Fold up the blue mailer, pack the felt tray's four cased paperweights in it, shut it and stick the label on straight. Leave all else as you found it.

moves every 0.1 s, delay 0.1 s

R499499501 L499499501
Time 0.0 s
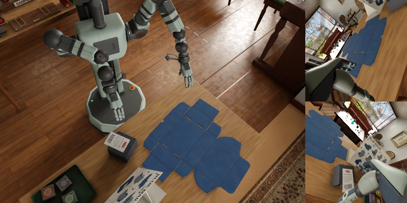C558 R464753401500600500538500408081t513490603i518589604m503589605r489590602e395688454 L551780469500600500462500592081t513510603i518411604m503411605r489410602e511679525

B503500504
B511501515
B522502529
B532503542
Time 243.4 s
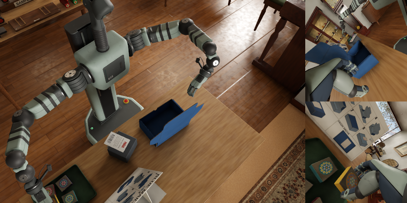C558 R395785301498599489562493422053t513501605i518566605m504567605r490567602e357744384 L562775446494600494568509572044t513490604i518432605m504433605r489432602e552725521

R522488528498488498500
R523490529498487498500
R524491532499487498500
R525492534499487498500
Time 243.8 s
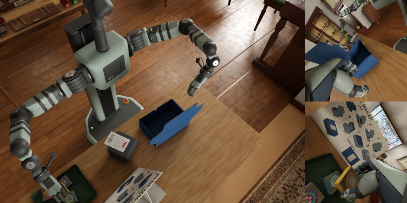C558 R404780312504599485575488435053t513501605i518566605m504567605r490567602e352746388 L562775446494600494568509572044t513490604i518432605m504433605r489432602e552725521

R526492535498487498500
R528493535498486499500e495500506
R529495535499486499500t499525498m500493499
R530495535499486498500
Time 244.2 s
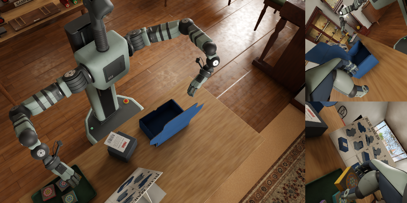C558 R417777327508598484586485452052t513501605i518566605m504567605r490567602e349748392 L562775446494600494568509572044t513490604i518432605m504433605r489432602e552725521

R530495535499486498500
R531496535498486498500
R533496535498486498500
R533497534498486498500
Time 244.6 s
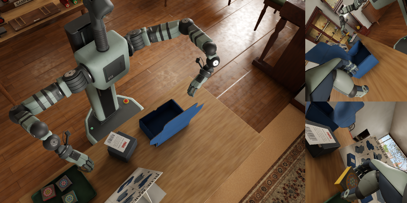C558 R430776342514598484594481471052t512501605i518566605m503567605r490567602e349748392 L562775446494600494568509572044t513490604i518432605m504433605r489432602e552725521

R533498533499486499500
R534499532499487500500
R535499531499488501500
R536499531499487502500
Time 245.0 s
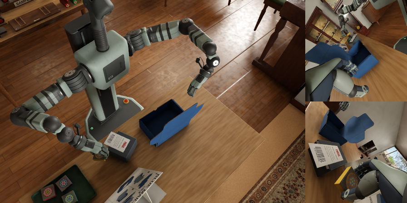C558 R446775356518597485598481490052t512501605i518566605m503567605r489567602e352746388 L562775446494600494568509572044t513490604i518432605m504433605r489432602e552725521

R536500531499487502500
R537500531499487502500
R538500531499487502500
R539500529499487502500e539487478
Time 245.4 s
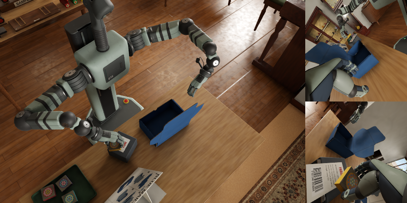C558 R462775369517598487598484510052t512501605i518566605m503567605r489567602e362740380 L562775446494600494568509572044t513490604i518432605m504433605r489432602e552725521

R540500529498487502500
R541500529499487502500 L499499501
R541500528499487502500
R541501528499488502500
